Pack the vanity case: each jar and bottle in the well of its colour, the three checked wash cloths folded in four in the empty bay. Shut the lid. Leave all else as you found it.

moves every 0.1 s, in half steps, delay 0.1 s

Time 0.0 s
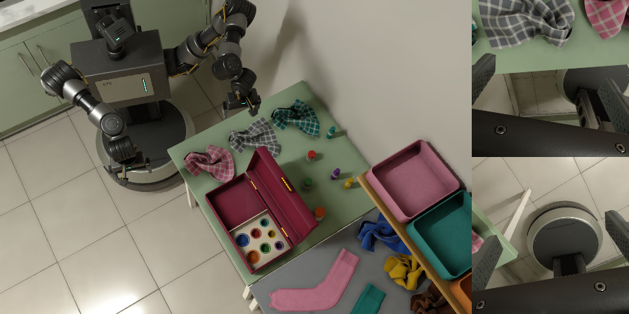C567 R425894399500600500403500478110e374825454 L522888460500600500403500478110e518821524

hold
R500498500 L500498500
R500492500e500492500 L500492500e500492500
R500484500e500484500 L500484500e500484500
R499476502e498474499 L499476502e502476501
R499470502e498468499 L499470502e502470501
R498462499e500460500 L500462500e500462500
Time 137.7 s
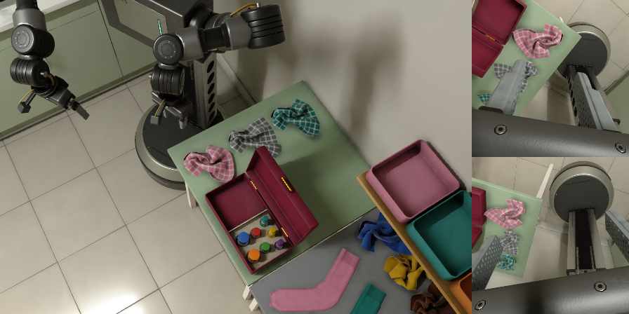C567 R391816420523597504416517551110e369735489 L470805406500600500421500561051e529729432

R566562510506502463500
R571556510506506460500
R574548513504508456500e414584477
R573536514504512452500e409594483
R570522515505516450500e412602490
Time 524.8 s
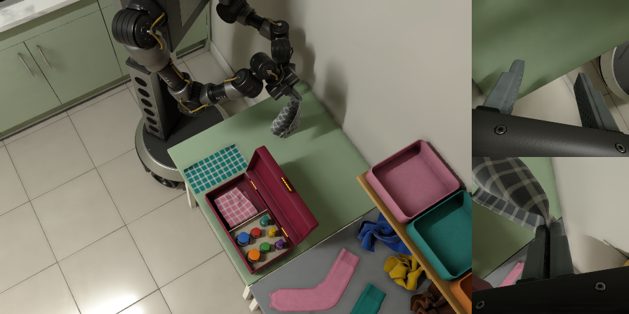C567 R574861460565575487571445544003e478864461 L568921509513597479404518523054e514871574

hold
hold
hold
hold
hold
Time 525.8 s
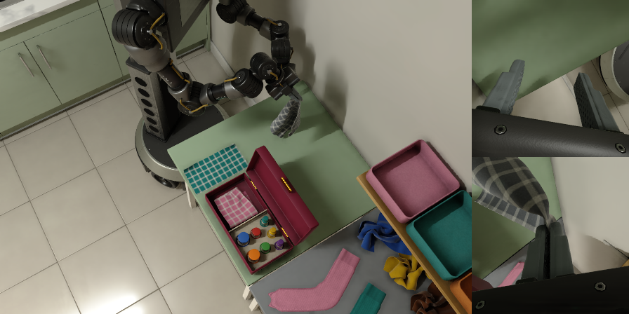C567 R574861460565575487571445544003e478864461 L568921509513597479404518523054e514871574

hold
hold
hold
hold
hold
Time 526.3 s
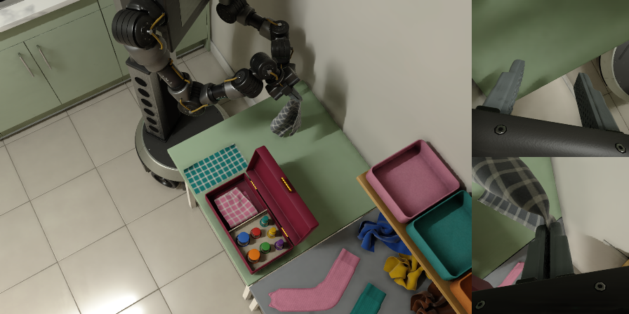C567 R574861460565575487571445544003e478864461 L568921509513597479404518523054e514871574

hold
hold
hold
hold
hold
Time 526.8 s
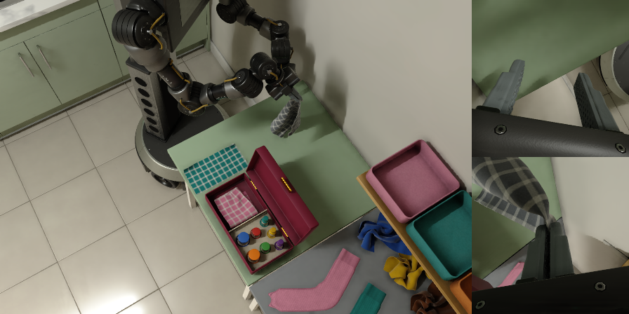C567 R574861460565575487571445544003e478864461 L568921509513597479404518523054e514871574

hold
hold
hold
hold
hold
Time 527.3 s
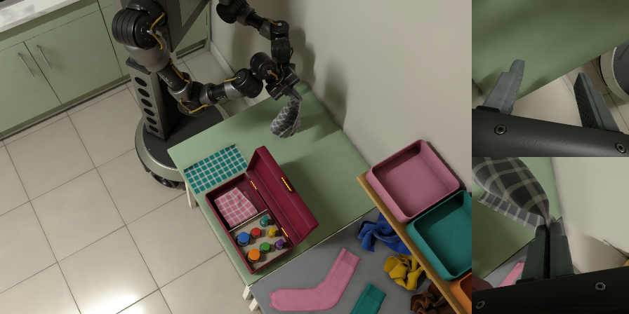C567 R574861460565575487571445544003e478864461 L568921509513597479404518523054e514871574

hold
hold
hold
hold
hold
hold
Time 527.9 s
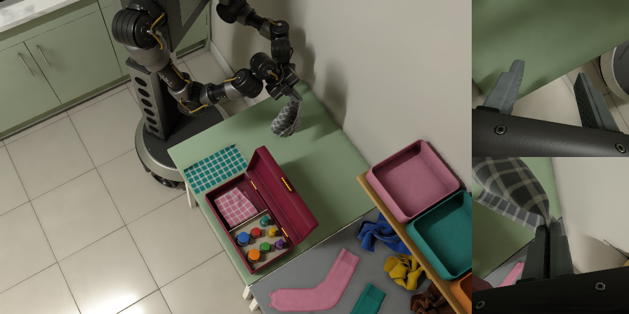C567 R574861460565575487571445544003e478864461 L568921509513597479404518523054e514871574

hold
hold
hold
R501500503
R502502504503500499500
R504504508
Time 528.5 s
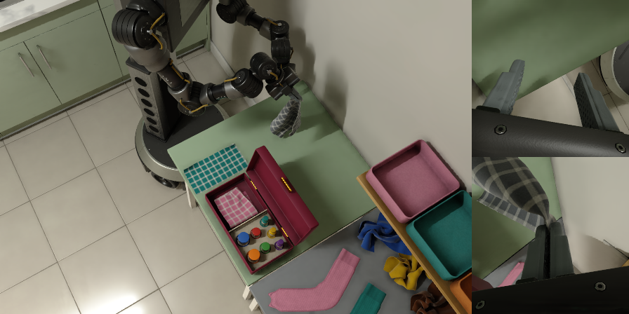C567 R574861460565575487571445544003e478864461 L568921509513597479404518523054e514871574

R508506513503502499500
R511506515506502499500
R514508519507502500500
R514508522508502498500
R512508521506504499500
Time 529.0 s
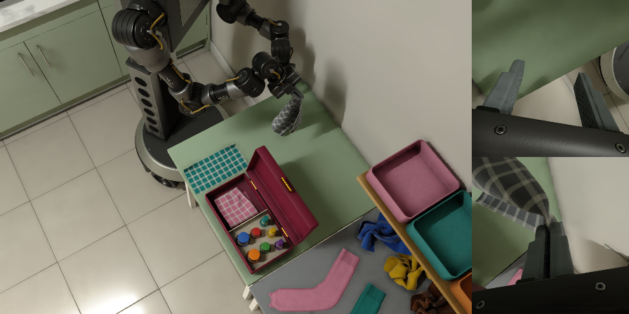C567 R577863464565575490572443540003e479863460 L568921509513597479404518523054e514871574

R504510515506502499500
R496512509506502499500
R486514500506504499500
R474516492
R464518485502504501500
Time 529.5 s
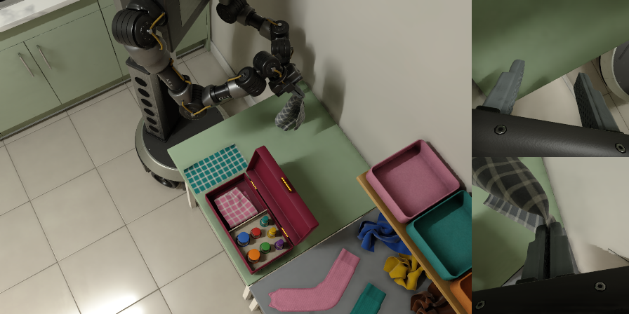C567 R578865467566575492572441536003e478863457 L568921509513597479404518523054e514871574

R459520481501504503500
R457520478501504503500
R454522478499504502500
R456522476501506503500
R457524478501506503500
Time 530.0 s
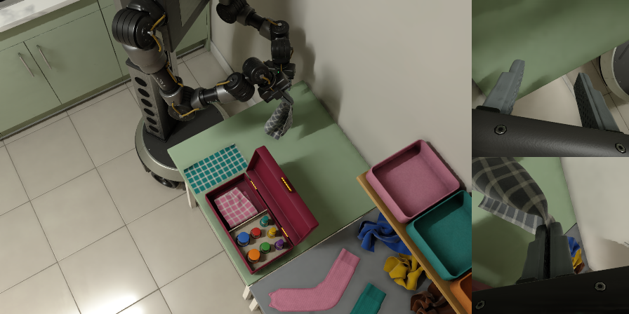C567 R567870462565576490574441532003e468867457 L568921509513597479404517523054e514871574

R460526480501506503500
R460528480501506503500
R463530479502506504500
R463534479502508504500
R463534479502508504500
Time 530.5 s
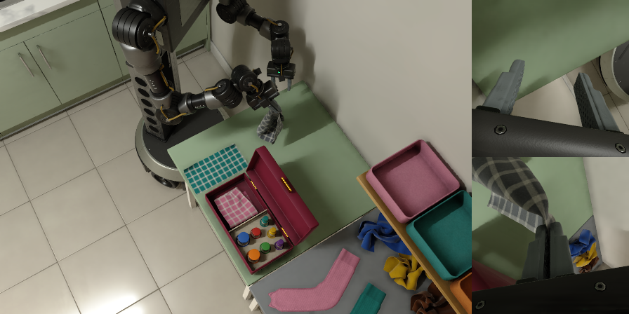C567 R556877457562578487577443528003e457870455 L568921509513597479404518523054e514871574

R466534479502508504500
R467536482502508504500
R465536480502508504500
R465538480504510505500
R467540482504510505500
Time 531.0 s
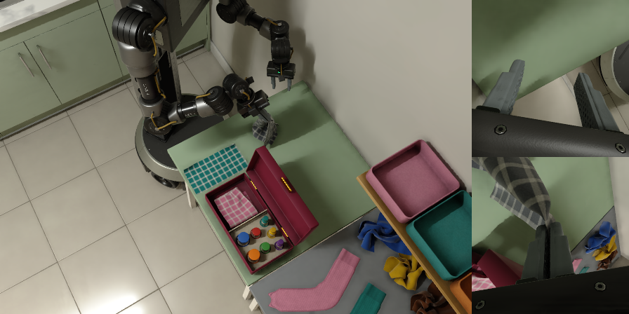C567 R547886451558580484581445521003e447869443 L568921509513597479404518523054e514871574

R469538481502510504500
R470540484503510502500
R470542484503512502500
R471544482502514504500
R471544485502514504500
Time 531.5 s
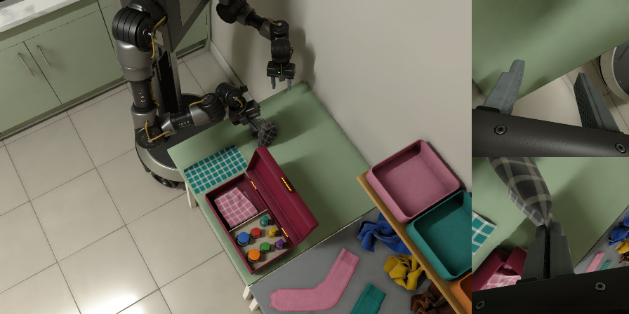C567 R539896447554582481584447511003e441862425 L568921509513597479404518523054e514871574

R472542488502514504500
R470542487502512504500
R471542485502512504500
R476536486503512502500
R481528489503510502500
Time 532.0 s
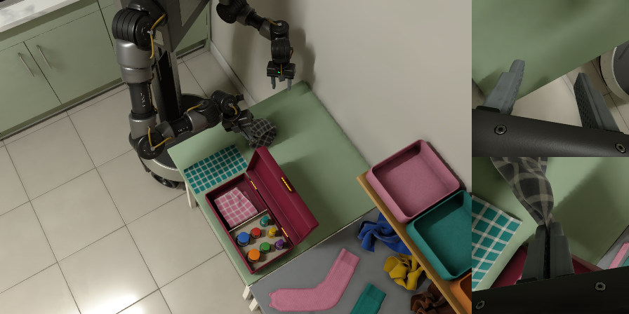C567 R532907443549584476587450500003e441854413 L568921509513597479404518523054e514871574

R486518495
R490512498
R497504498500502500500
R498502499
hold
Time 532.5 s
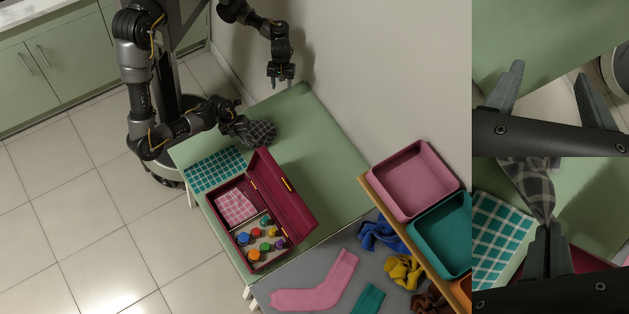C567 R529912441547585475587451495003e440853411 L568921509513597479404518523054e514871574

hold
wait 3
L499500497501502498505
L498500492501504498500
L498500482502510497500
L497502473503516495492
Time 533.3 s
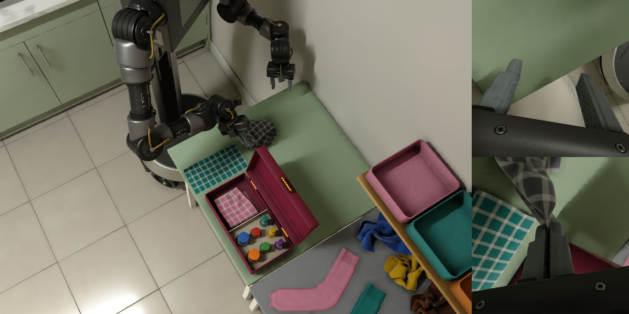C567 R528912441546585475587451495003e440853411 L568921509513597480405518525059e514871574

L496502463506522495500
L494504459506526495488
L494502452506530492500
L493504454506530492500
L491504453505530493500
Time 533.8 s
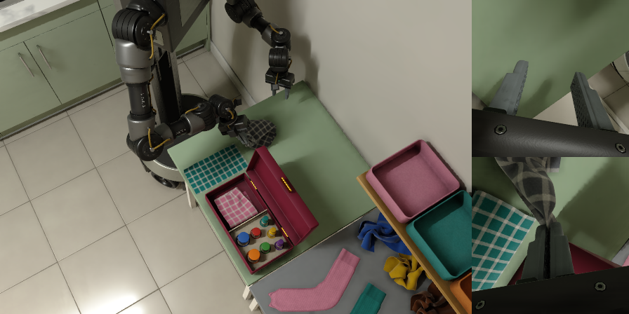C567 R529912441546585475587451495003e440853411 L566922499515597482413521544047e524869572

L492506455506530495493
L492508455507530497500
L492508455507530497500
L491508457506530499500
L490508462507530500500
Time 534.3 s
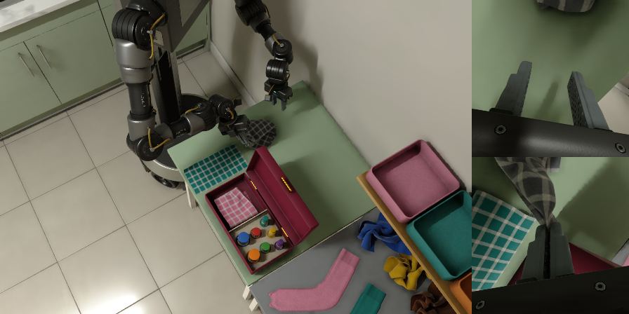C567 R528912441546585475587451495003e440853411 L564924487514598483429522567040e533864564

L491508467506526502500
L492508473504520501500
L494506481503514499500
L498502489503508499500
L499500494
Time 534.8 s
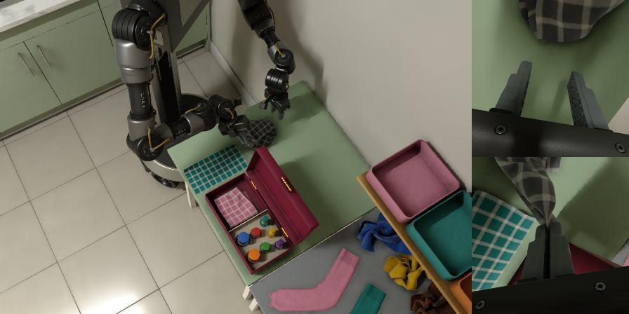C567 R529912441546585475587451495003e440853411 L562926479511598486444518581040e538860556

hold
hold
L498500499
L496500499500500500494
L492502497502500501500
L491504496503498502487
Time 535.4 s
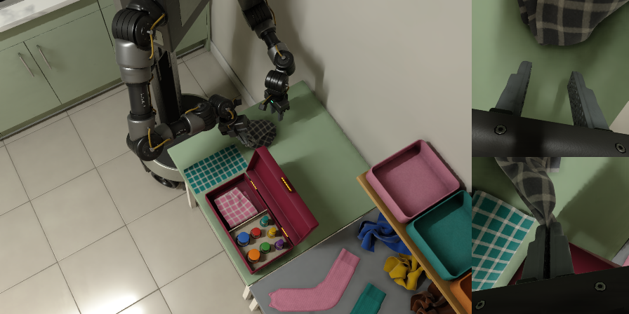C567 R528912441546585475587451495003e440853411 L562926478511598486446517582040e538859555

L487504494503498502500
L485504494505498503493
L483506493504498505500
L482504490504498505493
L481506492505498503500
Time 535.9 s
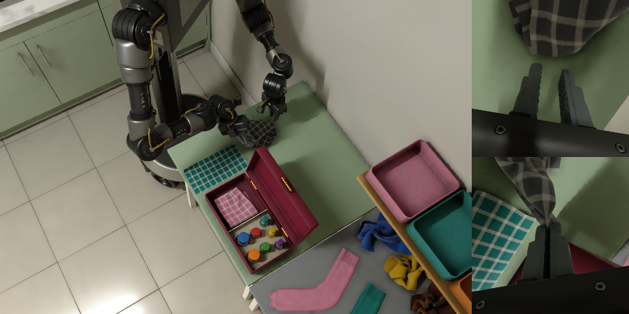C567 R528912441546585475587451495003e440853411 L558927477508599490444513582020e536859551

L481506492505498503495
L483506493505496503500
L486506493505496503495
L487510494505498503500
L487512494505500503500
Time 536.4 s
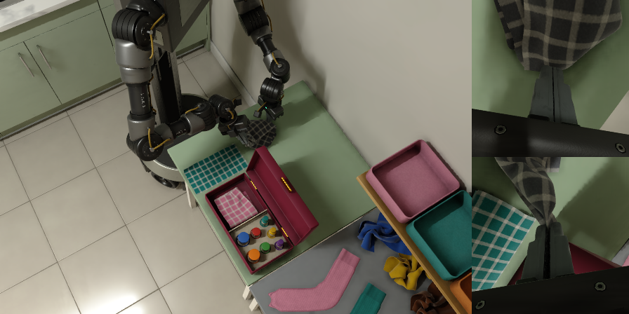C567 R528912441546585475587451495003e440853411 L554929475505600494441508581000e534858546

L492516497503500502500
L496520499502498504500
L498522499
L498522499503500502500
L500522500
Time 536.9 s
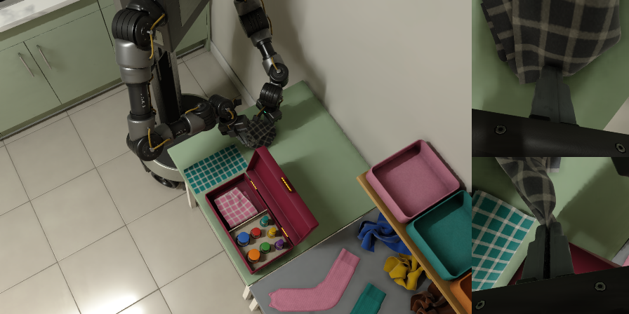C567 R528912441546585475587451495003e440853411 L552934474502600497440504580000e535856543

L500522500503500502500
L500520500
L500516500
L500510500
L499506502502500501500
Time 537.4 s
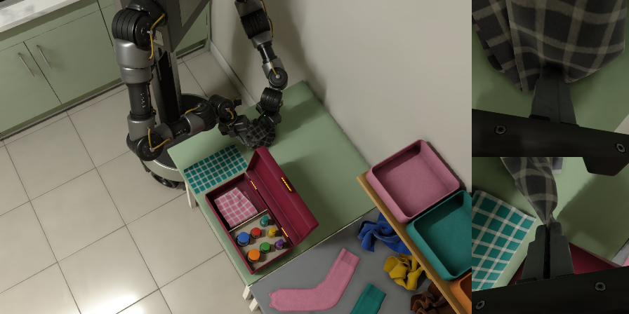C567 R528912441546585475587451495003e440853411 L552939474501600499440501580000e535853540

hold
hold
hold
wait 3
L501504503500500500500
L501504506
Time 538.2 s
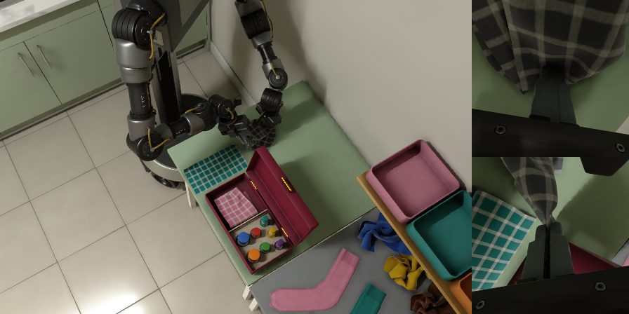C567 R528912441546585475587451495003e440853411 L552939474500600500440500580000e535853539

L499504509
L498504513500498500500
L499504519500496500500
L498504523502496501500
L498504523502496501500
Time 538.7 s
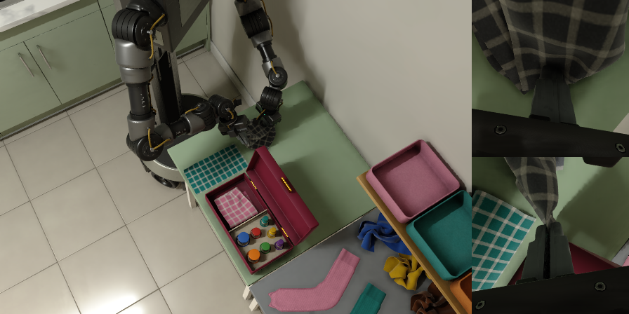C567 R528912441546585475587451495003e440853411 L552939476501600499439501580000e535855542

L498504523502494501500
L497504525
L497504525501496498500
L498504523501496498500
L498504523502496501500
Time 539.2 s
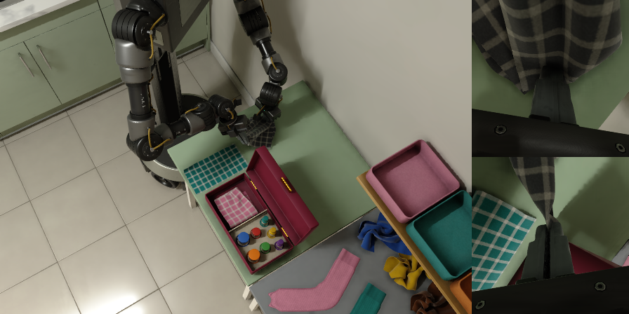C567 R528912441546585475587451495003e440853411 L552939481501600499437501577000e534858547

L500504522502496501500
L499504519500496500500
L498504513
L499504509503498499500
hold
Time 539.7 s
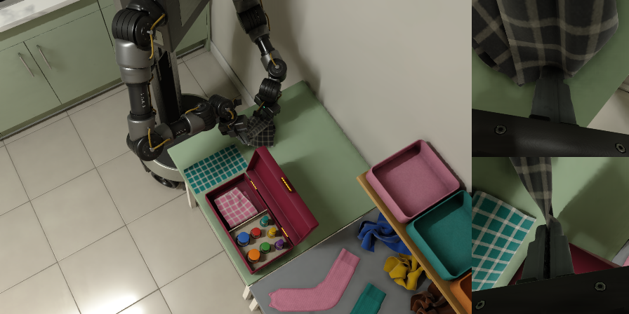C567 R529912441546585475587451495003e440853411 L551939484500600499434501575000e533860552

L501502506
hold
hold
hold
hold
hold
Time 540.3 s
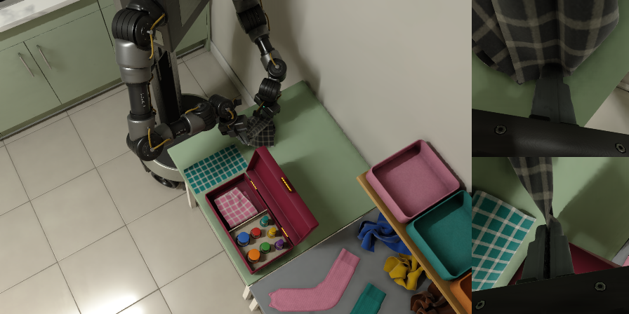C567 R528912441546585475587451495003e440853411 L551940485501600500434500575000e532861552

L502498501
L502492501
L500488500500500500514
L498484499500500500507
L499480502500500500510
L499478502
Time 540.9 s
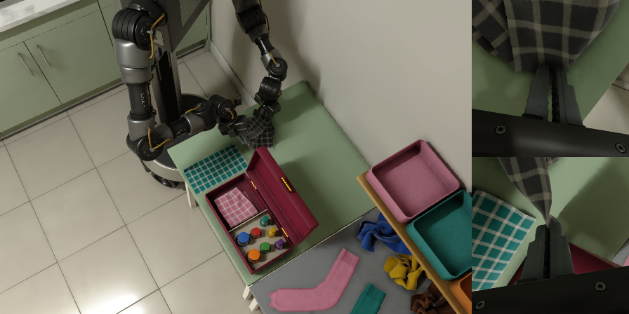C567 R529912441546585475587451495003e440853411 L551937485501600500434500575006e532861552

L499478502500500500514
L499480502
L501480503500500500510
L501482503
L501482503500500500508
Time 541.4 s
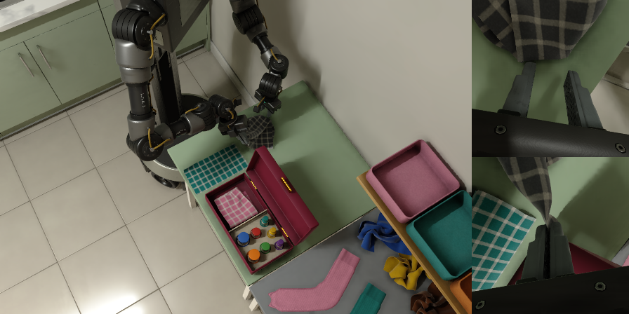C567 R528912441546585475587451495003e440853411 L551931486501600500434501575031e529862552

L499484504
L501488503
L500492500
L500494500
hold
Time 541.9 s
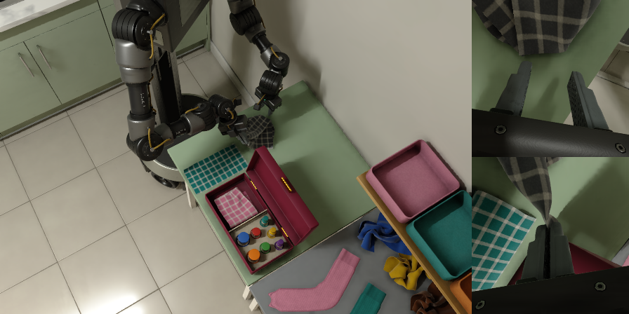C567 R528912441546585475587451495003e440853411 L551928486501600500434501575040e527863552

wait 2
L500502500
L499504497
L501508496
L499512494
L498518492
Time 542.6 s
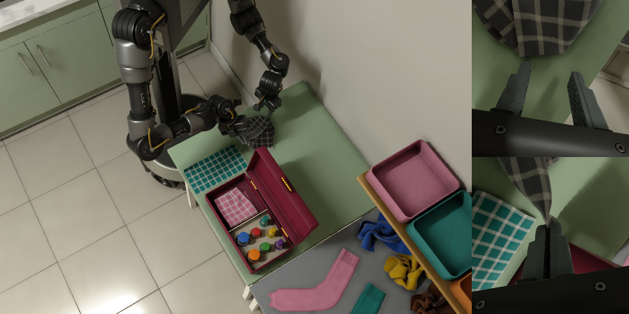C567 R528912441546585475587451495003e440853411 L551928486501600500434501575040e527862551

L500520490
L500522490
L500524490
L501524488
L500522490
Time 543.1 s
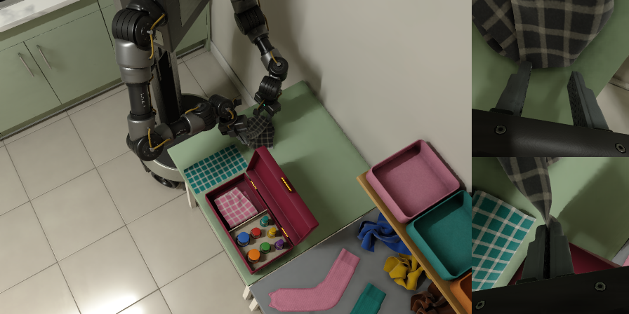C567 R528912441546585475587451495003e440853411 L551934483501600500434500575040e531860550

L500518490
L500514493
L501510496
L499506497
hold
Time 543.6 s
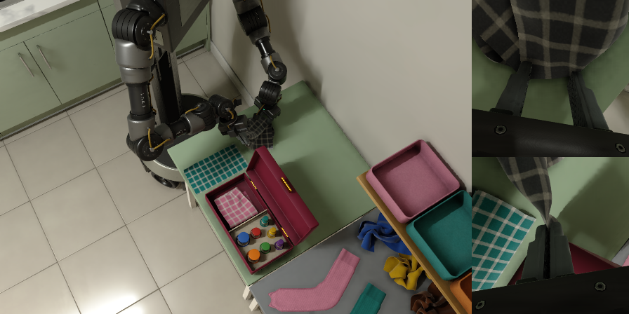C567 R528912441546585475587451495003e440853411 L551939481501600500434500575040e533859548

hold
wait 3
R502500504 L502500501
R504500505 L504500505
R509502508 L508500510
R512502514 L511500515
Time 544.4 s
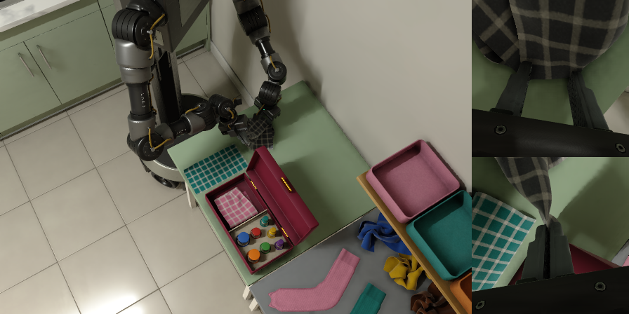C567 R529912441546585475587451495003e441853411 L551939481501600500434501575040e533859548

R515502520 L516500519
R518504523 L518500523
R520504524 L520500524
R519506525 L520502524
R519504525 L522502525
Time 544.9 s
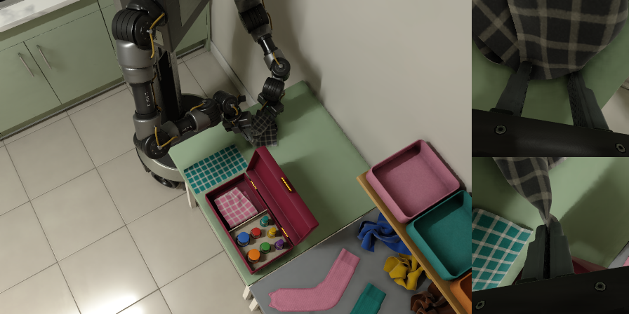C567 R533913446546585475587451495003e446855413 L555939486501600500434501575040e535860552

R522504525 L521500526
R522504525 L521500526
R521504526 L521500526
R519504525 L520500524
R521504526 L520500524
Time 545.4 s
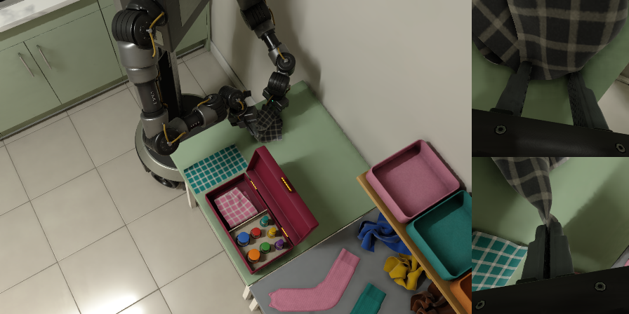C567 R538914452546585475587451495003e454856417 L560939492501600500434501575040e537860557

R520506524 L520500524
R520504524 L520500524
R516504519 L517500521
R513502516 L513502516
R508502510 L509500511
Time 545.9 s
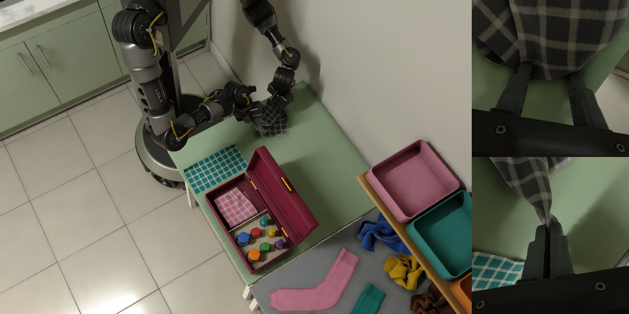C567 R543916459546585475587451495003e460858422 L566939499501600500434501575040e539861561

R504500508 L505500506
R502500504 L502500504
hold
hold
hold
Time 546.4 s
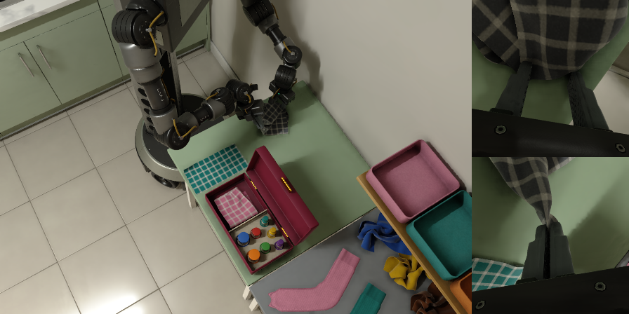C567 R545916460546585475587451495003e462858423 L567939500501600500434501575040e540861562

R497500501
R494502498
R488502496
R483504496
R478506497
R475506495 L500498500
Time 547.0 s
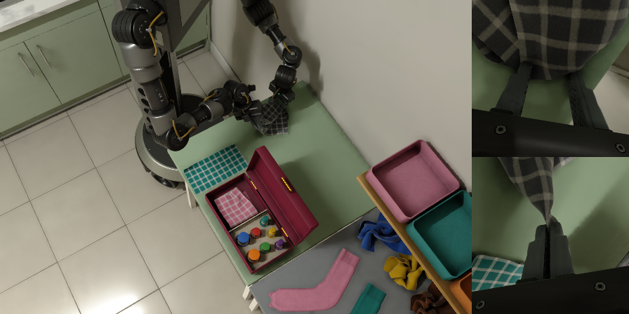C567 R542916460546585475587451495003e461857421 L567939500501600500434501575040e540861562

R476504496 L500494500
R478504497 L500488500
R485504497 L500478500
R490504498 L500472500500500500504
L499468497500498500500
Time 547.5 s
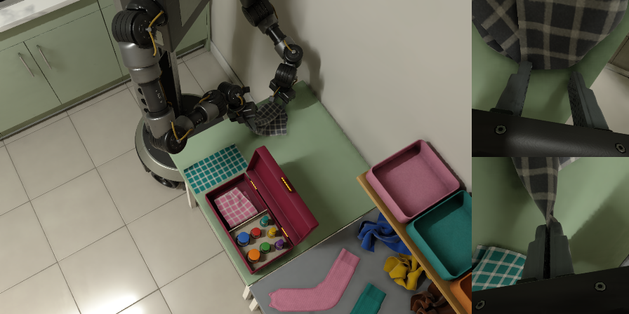C567 R537918459546585475587451495003e459855417 L567936500501600500434501575040e539861562

L501468496500496500500e480504484
L502470490499490502500
L501476481498486503503
L505482472498480503500
L507490466497474505500
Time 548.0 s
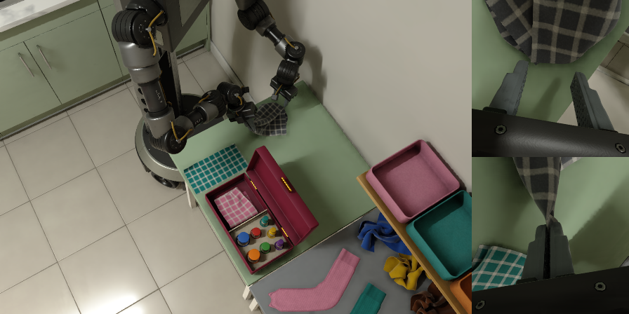C567 R536918459546585475587451495003e459855417 L567928497499600498428501570047e535862558

L508494464495470504500
L506496460495468504500
L507496459493468503500
L507496459493468503505
L507498459493468503500
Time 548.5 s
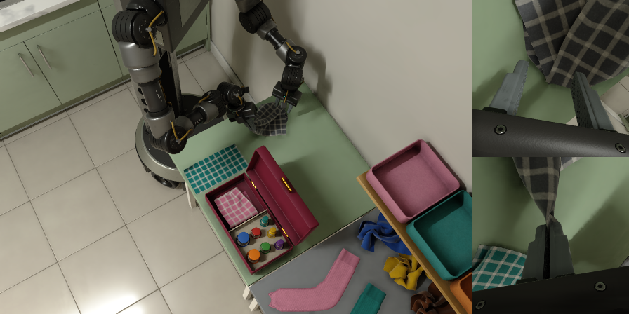C567 R536918459546585475587451495003e459855417 L569927487497600493412500547047e536859552

L507498459493468503500
L507500461493468503500
L503502463494466501500
L500504466496466502500
L498508467498468503500
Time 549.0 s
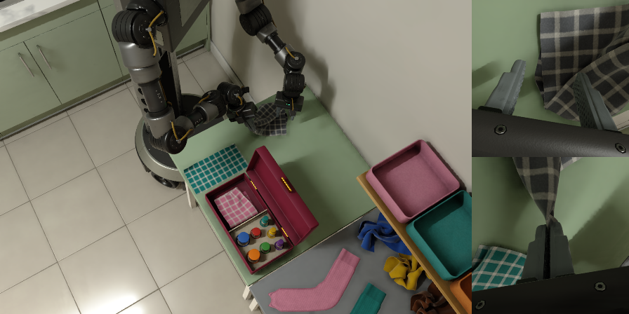C567 R536918459546585475587451495003e459855417 L571927477497599488402500519052e536857547

L497510469499468502500
L498510472499470502500
L497510476499474502500
L498508482499478502500
L497506486500484500500
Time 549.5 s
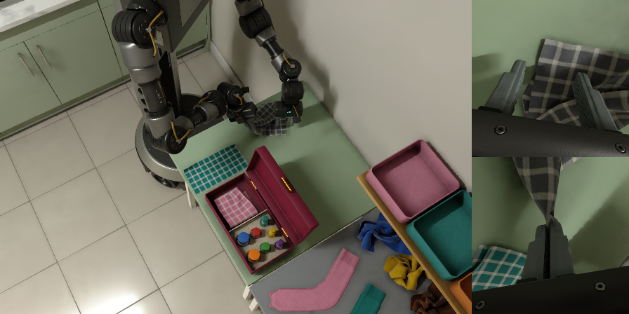C567 R536918459546585475587451495003e459855417 L570930470498599486400497495052e536854541

L498502492500490500500
L498502496
hold
L500500500
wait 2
L500502500
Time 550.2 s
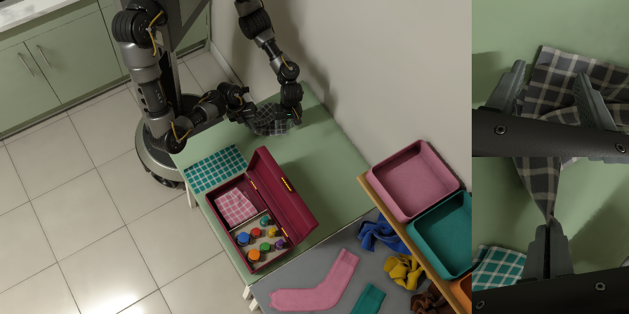C567 R536918459546585475587451495003e459855417 L570931468499599486401497487052e535854540

L500504500
L499508502
L499514502
L497520501501500503500
L497522501
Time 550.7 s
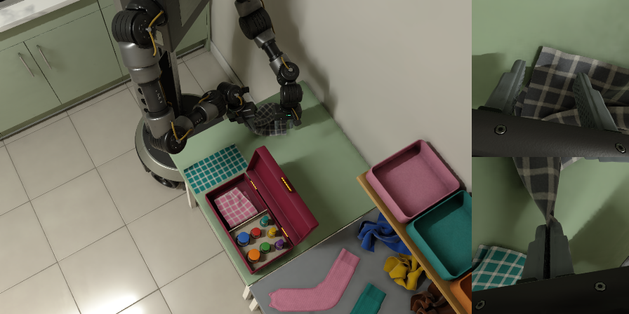C567 R536918459546585475587451495003e459855417 L569933468499599486401497487052e535853539

L497524501
L497524501
L497518501
L497516501
L497512501
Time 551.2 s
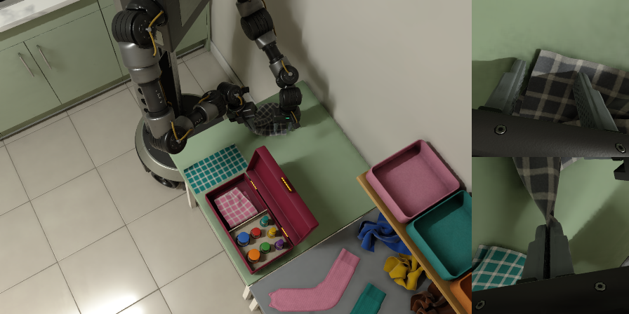C567 R536918459546585475587451495003e459855417 L569939468498599486401496487052e537851537

hold
L500502500
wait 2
L500502500499500502496
hold
L500504500
